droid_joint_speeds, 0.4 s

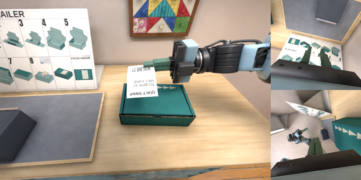R joints 158 48 -129 114 35 32 157, 496 -53 1010, 7 99 -12, -7 -12 -99, 0. L joints 159 57 -87 98 -74 110 44, 496 339 1083, 20 0 -98, -1 100 0, 30. Torso joints 281. Base. Head -3 46. Camera 232 -4 1183, 70 -4 -72, -5 -100 0

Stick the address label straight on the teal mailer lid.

[-0.06, 0.42, -0.04, -0.06, -0.48, 0.33, 0.35, 0.98, 0.00, 0.00, 0.00, 0.00, 0.00, 0.00, 0.00, 0.73, -0.002, 0.000, 0.000, 0.000, 0.00, 0.00]
